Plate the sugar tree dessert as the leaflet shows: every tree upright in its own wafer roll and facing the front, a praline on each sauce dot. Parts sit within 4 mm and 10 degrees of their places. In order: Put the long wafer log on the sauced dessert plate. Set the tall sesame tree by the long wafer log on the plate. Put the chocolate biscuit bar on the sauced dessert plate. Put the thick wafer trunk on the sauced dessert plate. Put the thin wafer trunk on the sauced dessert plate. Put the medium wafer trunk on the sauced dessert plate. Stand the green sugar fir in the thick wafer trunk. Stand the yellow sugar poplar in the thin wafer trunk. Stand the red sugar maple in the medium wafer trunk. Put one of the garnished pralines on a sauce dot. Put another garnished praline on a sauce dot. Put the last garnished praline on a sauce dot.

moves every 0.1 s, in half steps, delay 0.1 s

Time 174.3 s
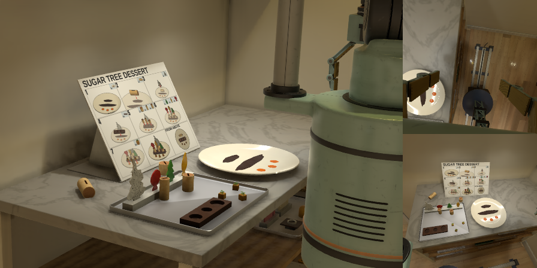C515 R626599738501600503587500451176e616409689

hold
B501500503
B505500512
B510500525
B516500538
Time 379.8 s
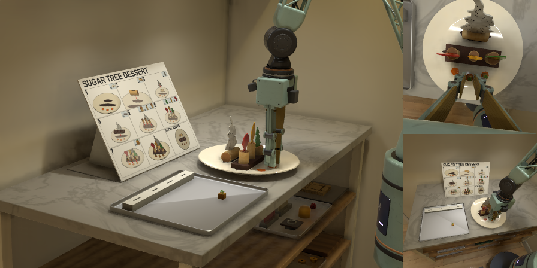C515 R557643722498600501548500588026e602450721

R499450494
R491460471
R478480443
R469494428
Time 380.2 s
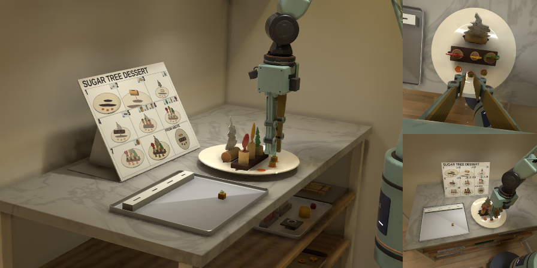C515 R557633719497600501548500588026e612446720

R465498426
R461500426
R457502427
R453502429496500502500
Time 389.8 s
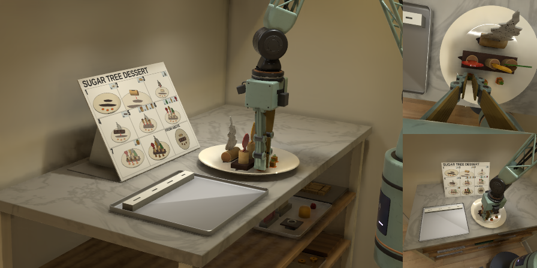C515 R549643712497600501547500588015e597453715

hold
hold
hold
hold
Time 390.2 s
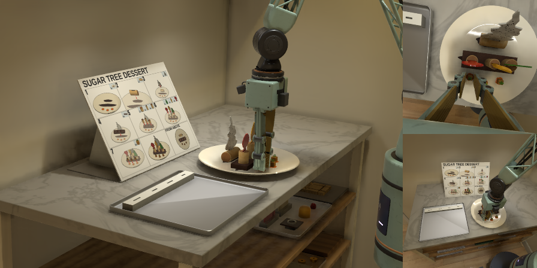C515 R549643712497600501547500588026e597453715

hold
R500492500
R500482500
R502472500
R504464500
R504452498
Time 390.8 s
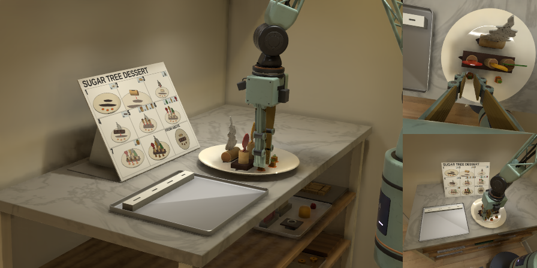C515 R549640712497600501547500588026e601451715

R508444501500500500511
R512444503
R518444504500500498534
R520446504
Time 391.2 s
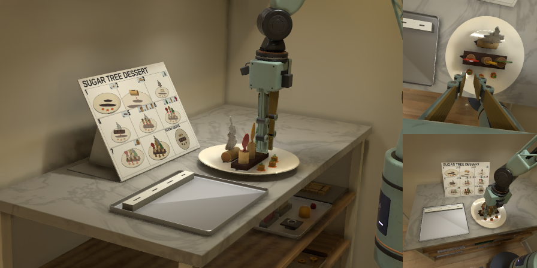C515 R551628712496600501547501588034e614445717

R522446504500500498535
R519446506
R521446506500500498533
R521448506
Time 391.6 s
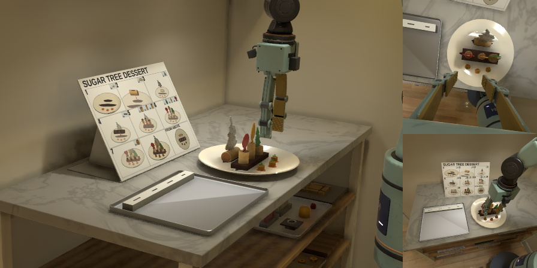C515 R555616713496600501547501588083e629441719

R520448504500502498534
R520446504
R522448504500500498534
R520454504
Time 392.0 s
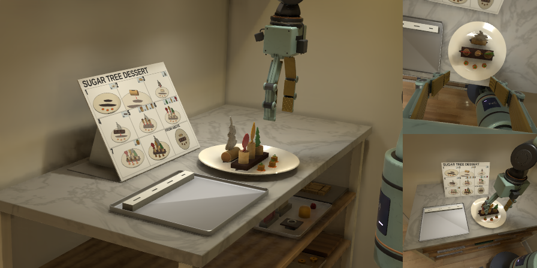C515 R559605714496600501548501588131e643438720

R515462506500500498533
R512472505
R508482503
R504492500
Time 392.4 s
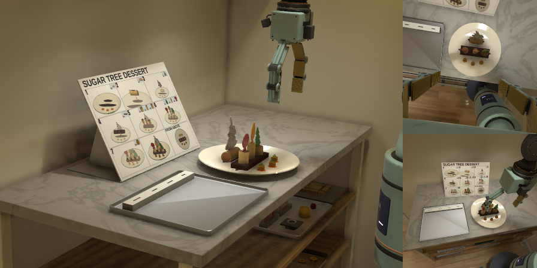C515 R563596715496600501547501588176e653436721

hold
hold
hold
hold
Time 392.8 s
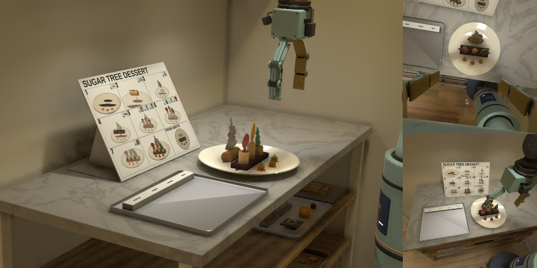C515 R564595715497600501547501588176e654436721

hold
hold
hold
hold
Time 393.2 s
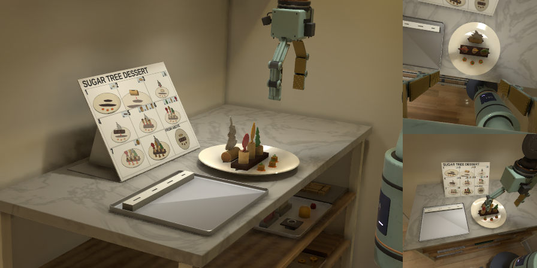C515 R564595715497600501547500588176e654436721

hold
hold
hold
hold
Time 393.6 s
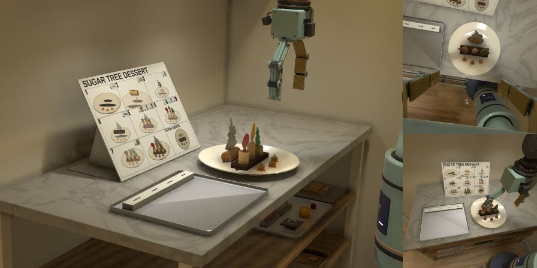C515 R564595715497600501547500588176e654436721

done
